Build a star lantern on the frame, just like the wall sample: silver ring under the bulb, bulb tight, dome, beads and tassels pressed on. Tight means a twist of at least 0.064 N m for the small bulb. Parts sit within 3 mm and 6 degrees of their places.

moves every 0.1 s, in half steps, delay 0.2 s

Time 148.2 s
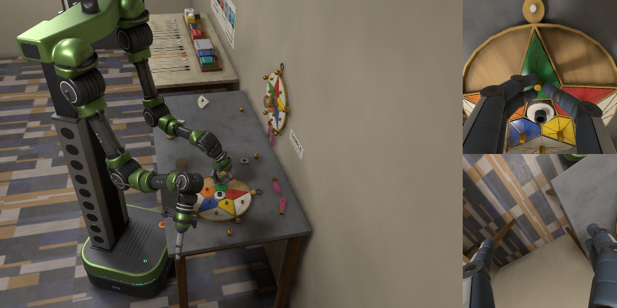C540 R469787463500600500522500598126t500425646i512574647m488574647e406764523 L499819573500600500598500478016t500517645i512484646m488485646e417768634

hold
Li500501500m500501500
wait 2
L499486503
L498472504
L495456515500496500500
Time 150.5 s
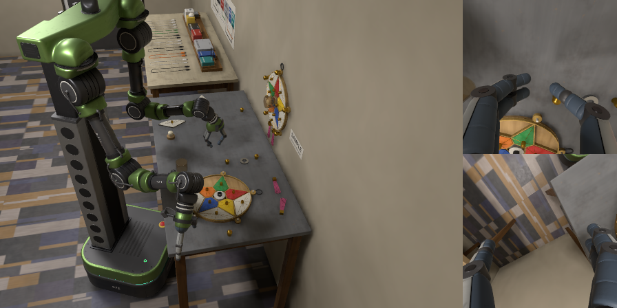C540 R469787463500600500522500598126t500425646i512574647m488574647e406764523 L487807637500600500594500534027t500523645i512479646m488478646e388771653

L474504620503468501500
L477504623503468501500
L478502624503468501500
L481500625502470499500
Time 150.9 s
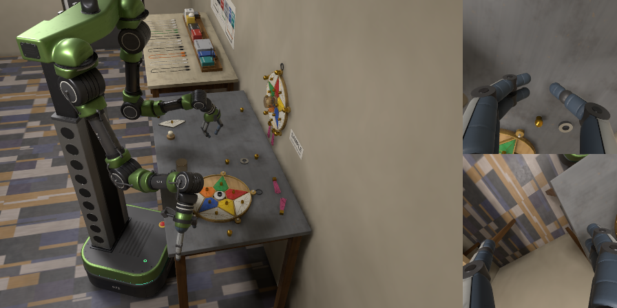C540 R469787463500600500522500598126t500425646i512574647m488574647e406764523 L483808658500600499586500551027t500523645i512479646m488478646e383770650

L481498625502470499500
L479498622503470501500
L478496620503468501500
L475498619503468501500
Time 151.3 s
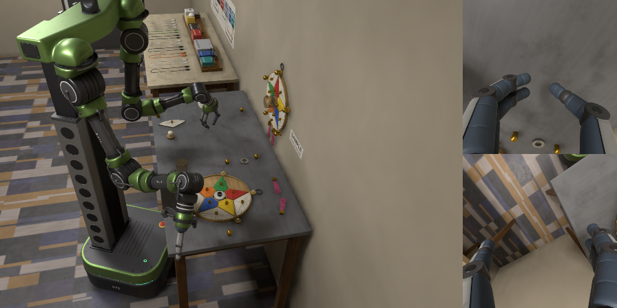C540 R469787463500600500522500598126t500425646i512574647m488574647e406764523 L479808679500600499575500566027t500523645i512479646m488478646e385771647

L475498622502468499500
L473500623501468502500
L475500622501468502500
L475500622501470502500
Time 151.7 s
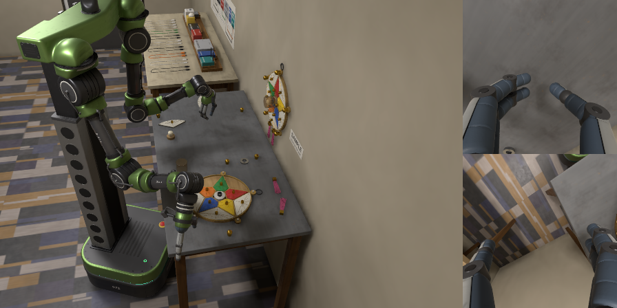C540 R469787463500600500522500598126t500425646i512574647m488574647e406764523 L475808700500600499561500579027t500523645i512479646m488478646e391771647

L474498625502470499500
L474500625502468499500
L476502624503468501500
L476504624503468501500
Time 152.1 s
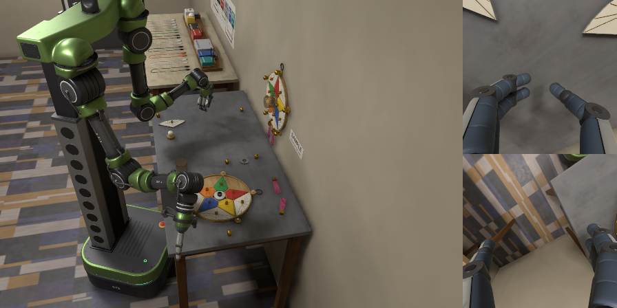C540 R469787463500600500522500598126t500425646i512574647m488574647e406764523 L471808721500600499545501589027t500523645i512479646m488478646e400772652

L477504623503470501500
L477506623501470502500
L477512618501470502500
L480518603502472499500
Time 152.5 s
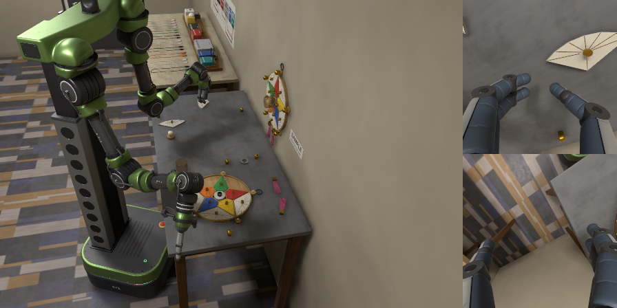C540 R469787463500600500522500598126t500425646i512574647m488574647e406764523 L467809742500600499527501596027t500523645i512479646m488478646e408770663

L485524584502478499500
L491530556502486499500
L494534534503492501500
L495532515503496501500
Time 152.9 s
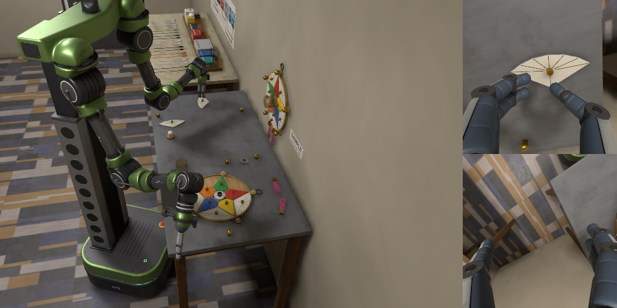C540 R469787463500600500522500598126t500425646i512574647m488574647e406764523 L464812759500600499512501599027t500523645i512479646m488478646e413768673

L496528505
hold
hold
L497500499
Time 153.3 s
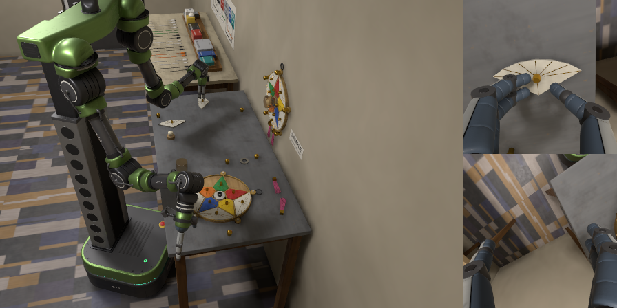C540 R469787463500600500522500598126t500425646i512574647m488574647e406764523 L463818762500600500509500600027t500523645i512479646m488478646e413767674

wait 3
L499498498
L498498497
hold
hold
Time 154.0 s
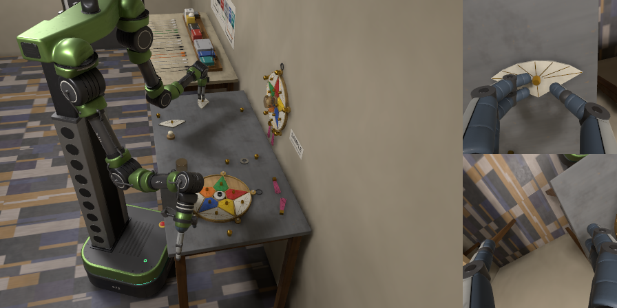C540 R469787463500600500522500598126t500425646i512574647m488574647e406764523 L463818762500600500510500600027t500523645i512479646m488478646e413768673

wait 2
L499504498
L501508497499500498500
L501510497
L499510498
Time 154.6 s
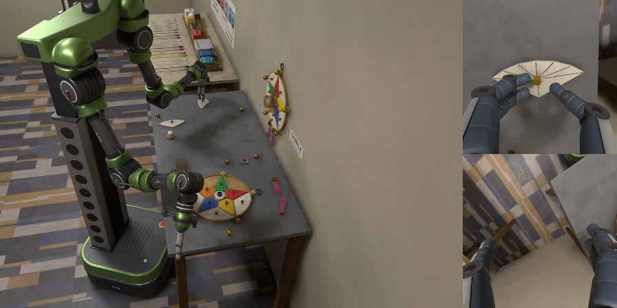C540 R469787463500600500522500598126t500425646i512574647m488574647e406764523 L463819762500600500510500600027t500523645i512479646m488478646e413768673

L497512499
L496512498
L497512499
L499510498
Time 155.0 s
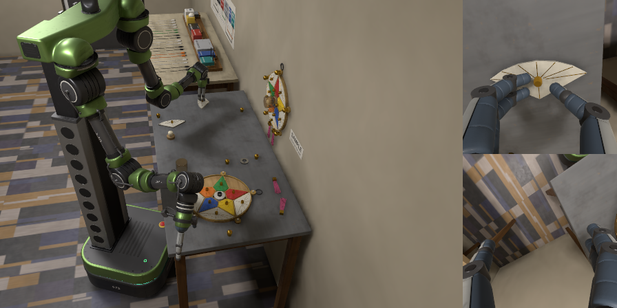C540 R469787463500600500522500598126t500425646i512574647m488574647e406764523 L463821762500600500510500600027t500523645i512479646m488478646e413768673

hold
L499502498
hold
hold
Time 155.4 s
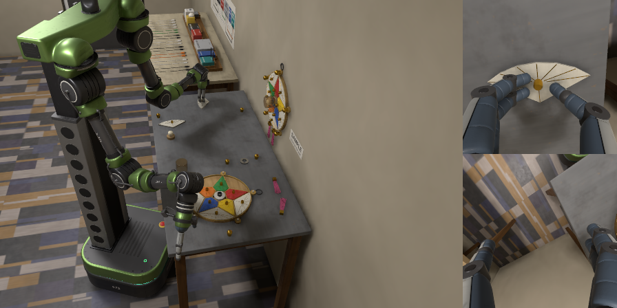C540 R469787463500600500522500598126t500425646i512574647m488574647e406764523 L464823761501600500510500600027t500523645i512479646m488478646e413768673

hold
Lt500496500i500504500m500504500
hold
Lt500496500i500505500m500504500
Lt500496500i500505500m500504500
Lt500496500i500505500m500504500
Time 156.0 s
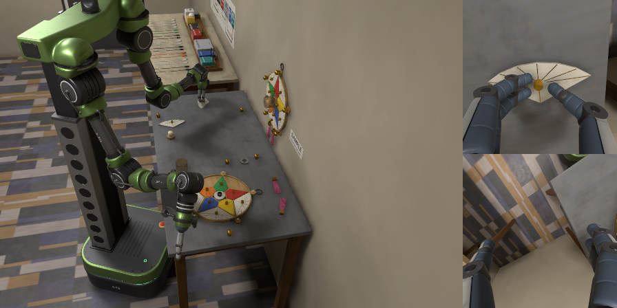C540 R469787463500600500522500598126t500425646i512574647m488574647e406764523 L463823761501600500510500600020t500519645i512482646m488482646e413768673

Lt500496500i500505500m500504500
Lt500496500i500505500m500505500
Lt500496500i500505500m500504500
Lt500496500i500505500m500505500
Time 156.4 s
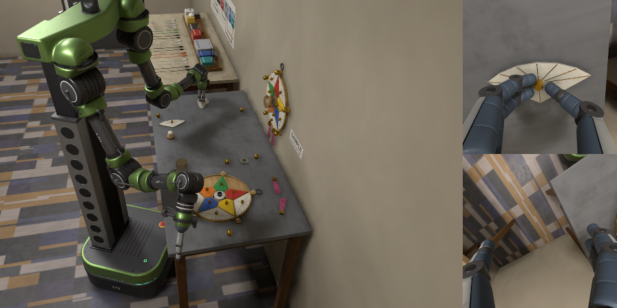C540 R469787463500600500522500598126t500425646i512574647m488574647e406764523 L463823761501600500510500600011t500515645i512488646m488486646e413768673

Lt500496500i500505500m500505500
Lt500501500i500500499m500505500
Lt500499500i500501499m500501500
Lt500494497i500506497m500504498
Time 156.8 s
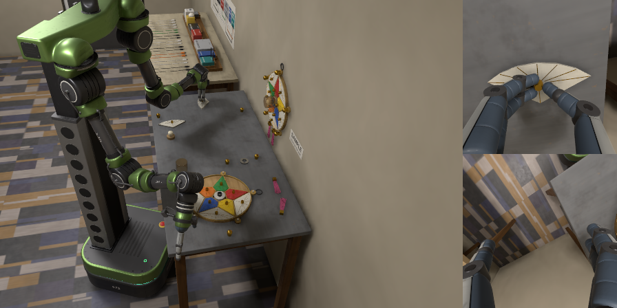C540 R469787463500600500522500598126t500425646i512574647m488574647e406764523 L463823761501600500510500600006t500513646i512490647m488491647e413768673

Lt500487494i500510496m500507496
Lt500488495
Li500509497
Lm500507497
hold
